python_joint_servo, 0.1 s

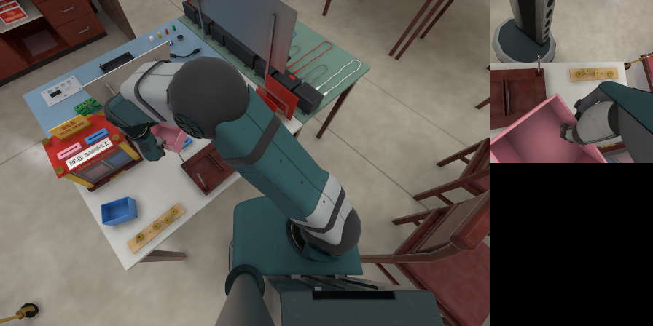R joints -61 40 91 47 -113, 358 456 1065, 61 -5 -79, -79 10 -61, 0, tips 18 47 122, 21 40 67, 5 39 64. Torso joints 788. Base. Head 0 66. Camera 0 173 1717, 41 0 -91, 0 -100 0
arm.servo_j([-1.059, 0.705, 1.588, 0.826, -1.971])
arm.gripper.move(0.000)
arm.move_thumb(0.018, 0.047, 0.122)
arm.move_index(0.021, 0.040, 0.067)
arm.move_middle(0.005, 0.039, 0.064)
torso.move(0.788)
base.move(0.000, 0.000, 0.000)
head.move(-0.001, 1.151)

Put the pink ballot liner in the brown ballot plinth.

arm.servo_j([-1.024, 0.642, 1.735, 0.736, -1.726])
arm.move_thumb(0.018, 0.065, 0.113)
arm.move_index(0.020, 0.037, 0.067)
arm.move_middle(0.006, 0.037, 0.063)
